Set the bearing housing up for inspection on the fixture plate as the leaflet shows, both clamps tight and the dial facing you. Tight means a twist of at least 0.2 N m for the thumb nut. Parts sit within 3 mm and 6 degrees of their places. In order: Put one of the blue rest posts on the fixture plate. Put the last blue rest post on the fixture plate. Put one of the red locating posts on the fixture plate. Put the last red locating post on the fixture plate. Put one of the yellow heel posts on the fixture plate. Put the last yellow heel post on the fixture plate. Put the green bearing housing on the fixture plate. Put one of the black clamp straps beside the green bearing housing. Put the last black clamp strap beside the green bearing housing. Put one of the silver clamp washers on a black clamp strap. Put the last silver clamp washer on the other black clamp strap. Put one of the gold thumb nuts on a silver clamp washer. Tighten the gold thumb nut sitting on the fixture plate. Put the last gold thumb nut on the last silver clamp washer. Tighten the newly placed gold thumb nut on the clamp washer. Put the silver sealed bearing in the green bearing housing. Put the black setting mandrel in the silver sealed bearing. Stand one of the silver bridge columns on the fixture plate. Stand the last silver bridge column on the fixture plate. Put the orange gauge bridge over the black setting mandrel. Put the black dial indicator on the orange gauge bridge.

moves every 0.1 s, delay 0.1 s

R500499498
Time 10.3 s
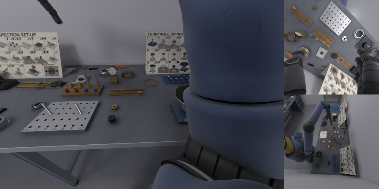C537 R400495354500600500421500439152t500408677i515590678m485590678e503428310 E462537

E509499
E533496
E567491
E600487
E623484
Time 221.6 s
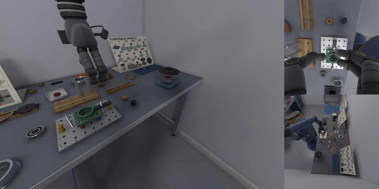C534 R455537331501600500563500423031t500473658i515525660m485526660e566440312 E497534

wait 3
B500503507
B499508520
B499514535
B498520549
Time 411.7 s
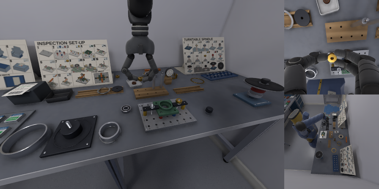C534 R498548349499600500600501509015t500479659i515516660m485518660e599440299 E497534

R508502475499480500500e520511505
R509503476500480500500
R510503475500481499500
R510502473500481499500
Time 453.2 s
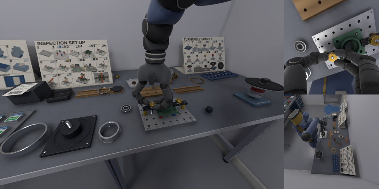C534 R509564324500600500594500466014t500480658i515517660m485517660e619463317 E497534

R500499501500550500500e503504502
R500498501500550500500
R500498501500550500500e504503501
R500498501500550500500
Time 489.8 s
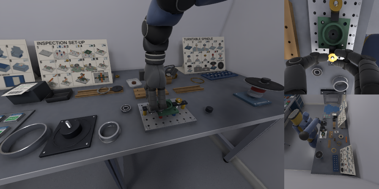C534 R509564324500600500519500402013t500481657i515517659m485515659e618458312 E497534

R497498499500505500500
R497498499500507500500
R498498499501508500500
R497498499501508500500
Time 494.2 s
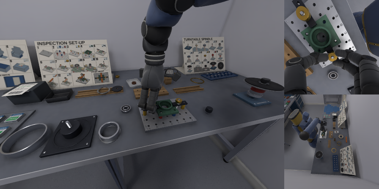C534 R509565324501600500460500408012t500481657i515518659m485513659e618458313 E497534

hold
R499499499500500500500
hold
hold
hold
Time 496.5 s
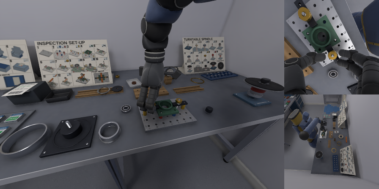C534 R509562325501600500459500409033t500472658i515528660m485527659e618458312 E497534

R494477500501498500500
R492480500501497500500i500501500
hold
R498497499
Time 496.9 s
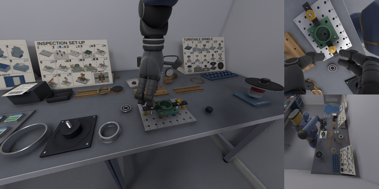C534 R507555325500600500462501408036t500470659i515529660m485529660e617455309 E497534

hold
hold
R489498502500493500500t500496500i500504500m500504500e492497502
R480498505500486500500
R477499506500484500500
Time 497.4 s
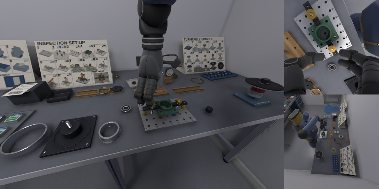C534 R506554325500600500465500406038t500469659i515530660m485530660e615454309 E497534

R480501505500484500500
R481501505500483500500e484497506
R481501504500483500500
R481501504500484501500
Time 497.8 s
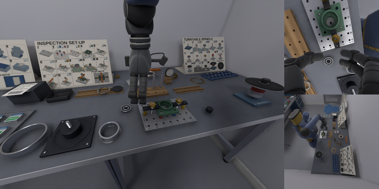C534 R497555328501600500489500401044t500466659i515533660m485533660e606452312 E497534

R481500505500484501500
R480502506500483500500
R479505506501484500500e481497508
R478512505501487501500
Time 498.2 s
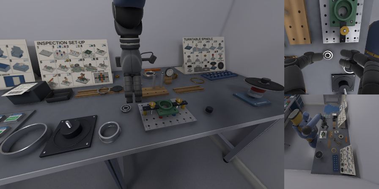C534 R489555331500600499514499401044t500466659i515533660m485533660e598451315 E497534

R479518504500491501500
R484523503500495500500
R489525502e489510515
R494522500
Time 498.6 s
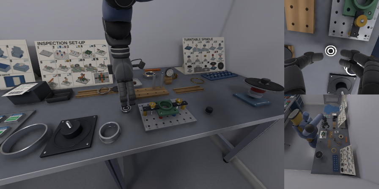C534 R481563333501600499528499404044t500466659i515533660m485533660e590452322 E497534

R498518500
R499513499
R499510499
R499505499
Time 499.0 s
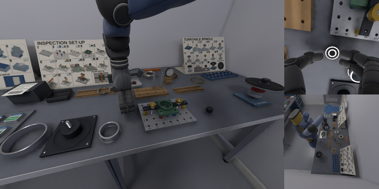C534 R480571334500600500528500404044t500466659i515533660m485533660e587455326 E497534

hold
hold
hold
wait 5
R500501498
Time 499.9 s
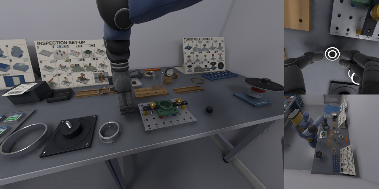C534 R480573334500600500528500404044t500466659i515533660m485533660e587456327 E497534

R501503497
R501504497
R500503498
R499503499
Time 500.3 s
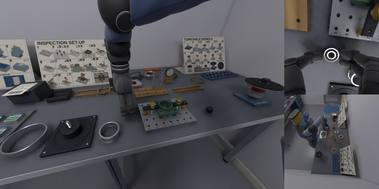C534 R481574333500600500528500404044t500466659i515533660m485533660e587457327 E497534

R498502499
R499501499
R499500499
R499500499
hold
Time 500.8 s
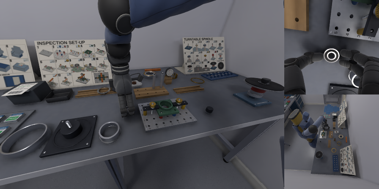C534 R480575333500600500528500404044t500466659i515533660m485533660e587457328 E497534

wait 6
Ri500497500m500497500
Rt500502500i500495500m500495500
Ri500495500m500495500
Rt500507500i500495500m500495500
Ri500495500m500495500
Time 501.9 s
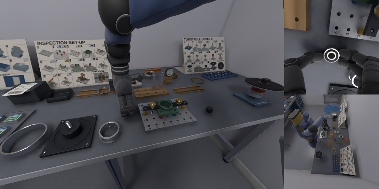C534 R480576333500600500528500404039t500467659i515529660m485529660e587458328 E497534

Rt500500499i500499500m500495500
Rt500501499i500497499m500498499
Rt500504498i500496498m500496498
Rt500506498i500495498m500496497
hold
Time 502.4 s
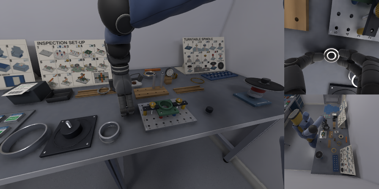C534 R480575333500600500528500404037t500468659i515528661m485527660e587458328 E497534

Rm500495497
hold
hold
Rt500506498
R500499499
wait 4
R500498499
hold
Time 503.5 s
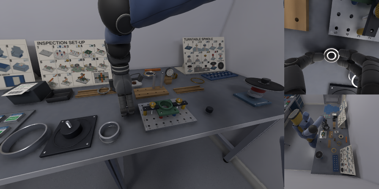C534 R480575333500600500528500404037t500468659i515528661m485527660e587457328 E497534

hold
R499498499
hold
R499497499
hold
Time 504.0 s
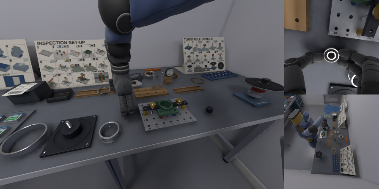C534 R481575333500600500528500404037t500468659i515528661m485527660e587457328 E497534

R499497499
R499497499
R499496499e502497497
R499496499
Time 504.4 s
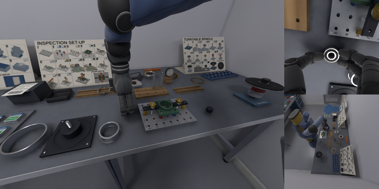C534 R481574333500600500528500404037t500468659i515528661m485527660e587457328 E497534

R500496499
R500497499
hold
hold
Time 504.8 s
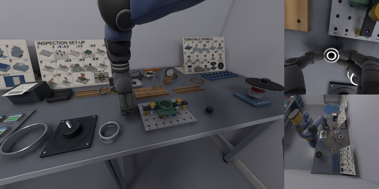C534 R481573333500600500528500404037t500468659i515528661m485527660e588456327 E497534

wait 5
Ri500494497m500495498
R499496499
R499492499
R499486499
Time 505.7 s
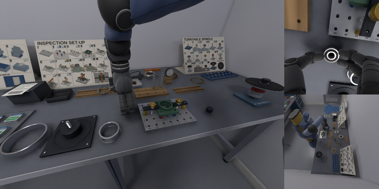C534 R481573333500600500528500404037t500468659i515527661m485527660e588456326 E497534

R499480499
R499475499
R500472499e506489485
R502472498
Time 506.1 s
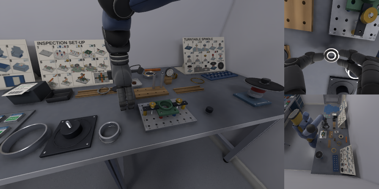C534 R481566333500600500528500404037t500468659i515527660m485527660e589453323 E497534

R505473498500501500500
R511479497
R520489496500501499500
R525496496501502499500e524500489
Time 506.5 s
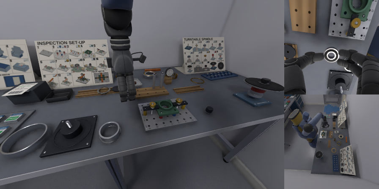C534 R483555332500600500527500404037t500468659i515527660m485527660e594449317 E497534

R526498496
R526498496500502499500
R526499496500502499500
R527499496501502499500e527504488
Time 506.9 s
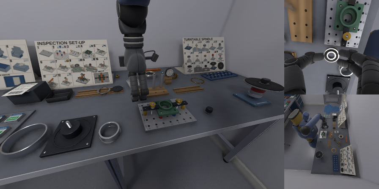C534 R493554331500600501525501403037t500468659i515527660m485527660e604450312 E497534

R528498495501502499500
R528498495500502499500
R527499495500502499500e527506488
R527499495
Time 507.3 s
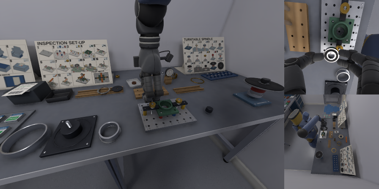C534 R506554329500600501522501402037t500468659i515527660m485527660e615453307 E497534

R526498495
R525499496e525508487
R524502496500501499500
R520506496
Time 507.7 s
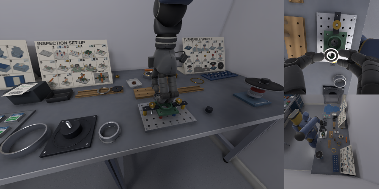C534 R518554327501600502521502402037t500468659i515527660m485527660e626455301 E497534

R511511498
R503513499
R499510499
R499506499e503503501
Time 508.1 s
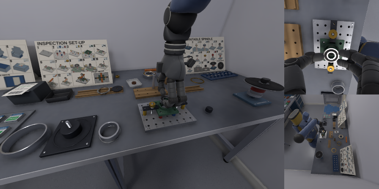C534 R524558327501600502520501402037t500468659i515527660m485527660e630459301 E497534

hold
hold
hold
hold
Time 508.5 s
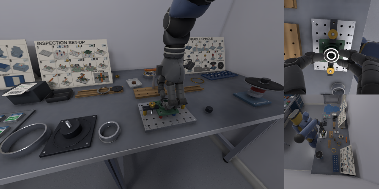C534 R524560327501600502520501402037t500468659i515527660m485527660e630459301 E497534

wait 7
R499499498
hold
R500499498
R500499499
hold
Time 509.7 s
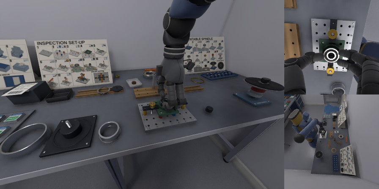C534 R524560326501600502520501402037t500468659i515527660m485527660e630459301 E497534

R499500499
hold
R499500499
R499500499
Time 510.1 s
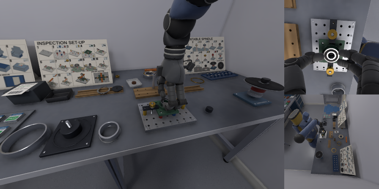C534 R524561326501600502520501402037t500468659i515527660m485527660e630459301 E497534

R499500499
R499500499t500507497m500496499
hold
R499501499
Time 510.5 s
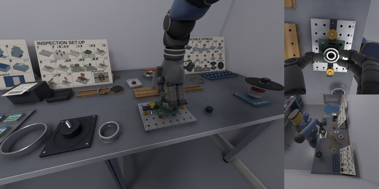C534 R524561326501600502520501402037t500468659i515527660m485527660e630459302 E497534

hold
R499498499
hold
hold
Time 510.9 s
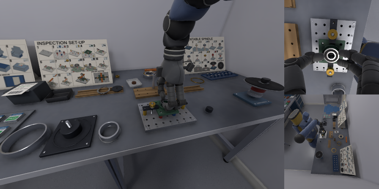C534 R524562326501600501520501402037t500468659i515527660m485526660e630459302 E497534

hold
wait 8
R499499499502500501500
R499499499503500502500
hold
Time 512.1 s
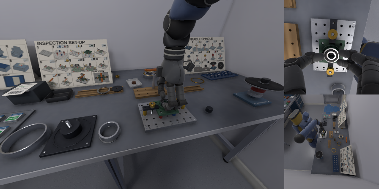C534 R524561326501600503520502402036t500468659i515527660m485527660e631459301 E497534

R499499499501499500500
R499499500
hold
Rt500507496i500495498
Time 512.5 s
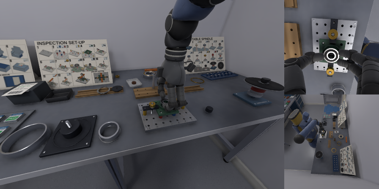C534 R524562327500600505521504402036t500468659i515527660m485527660e632460301 E497534

hold
hold
hold
hold
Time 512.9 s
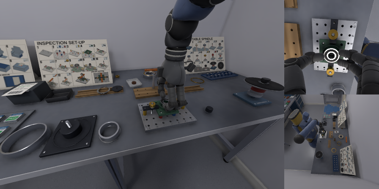C534 R524562327500600505521504402037t500468658i515528660m485527661e632460301 E497534

hold
R499499499
R499500499
hold
R499500498
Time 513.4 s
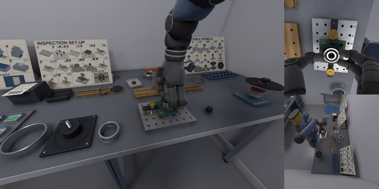C534 R524562327500600505521504402037t500468658i515528660m485527661e632460301 E497534

R499500498
R499501499
hold
R499500499
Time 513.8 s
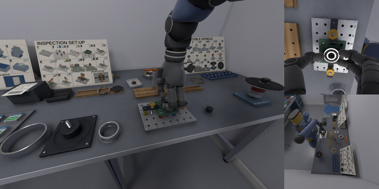C534 R524562327500600505521504402037t500468658i515528660m485527661e632460301 E497534

hold
R499500499
R499500499
R499500499
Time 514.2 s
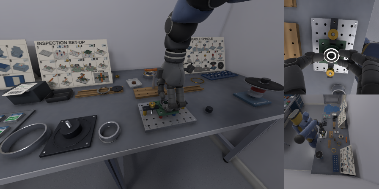C534 R524563327500600505521504402037t500468658i515528660m485527661e632460302 E497534

hold
hold
R499499498
hold
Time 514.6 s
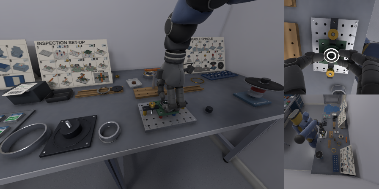C534 R524563327500600505521504402037t500468658i515528660m485527661e632460302 E497534

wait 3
R499499499
Rt500507498i500496499m500496498
Rt500503499i500498499m500498499
Rt500499500i500501500m500501500
Rt500498500i500502500m500502500
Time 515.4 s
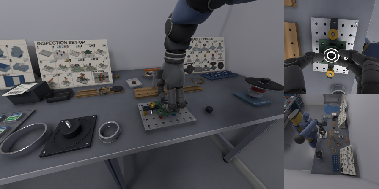C534 R524563327500600505521504402037t500468659i515528660m485527661e632460302 E497534

Rt500497500i500503500m500503500
Rt500499500i500503500m500505500
Rm500503500
Rt500501500
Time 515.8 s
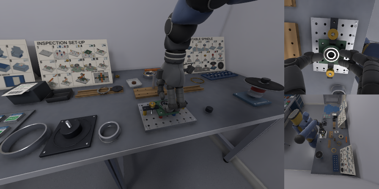C534 R524563327500600505521504402042t500466658i515531660m485530661e632460302 E497534

Rm500501500
R499498499
R499497499
R499497499
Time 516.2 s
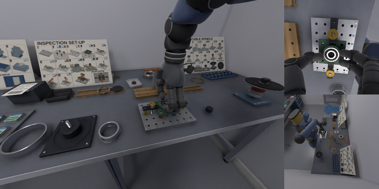C534 R524563327500600505521504402042t500467658i515531660m485531661e632460302 E497534

hold
hold
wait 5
R499492499t500505500i500496500m500495500
R500485499t500503499i500498499m500498499
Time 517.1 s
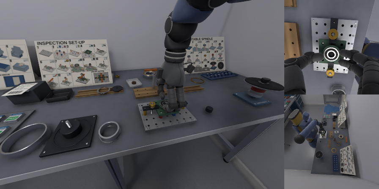C534 R524563327500600505521504402042t500467658i515531660m485532661e632460302 E497534

R505480499t500503500i500497500m500497500
R513480499i500499499m500499499e514499482
R523485499t500503499i500497499m500497499
R530492499499501500500t500499500i500499500m500499500
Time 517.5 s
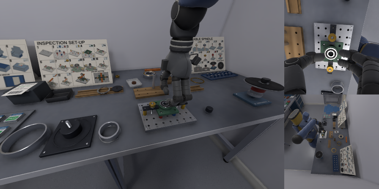C534 R528555327500600505521505402035t500471658i515528660m485528660e635459297 E497534

R534498500t500501500i500498500m500497500e529515483
R534499501499500499500i500500501m500499500e525508475
R533499500499500499500t500503499i500498499m500498499e521503470
R532498499499500499500t500500501i500500501m500501500
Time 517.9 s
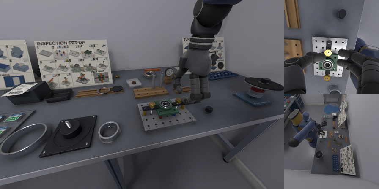C534 R542554327499600503520503402032t500472658i515527660m485526660e646464288 E497534

R533498500499500499500e521513481
R534499501499500498500t500499501i500501501
R533500500499501498500e518512481
R531501500e516506474
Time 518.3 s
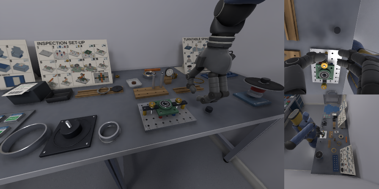C534 R556554327499600501520501402032t500472659i515527660m485527660e655468278 E497534

R531505500500500499500e517509476
R530510500
R526517500e518520492
R519521500
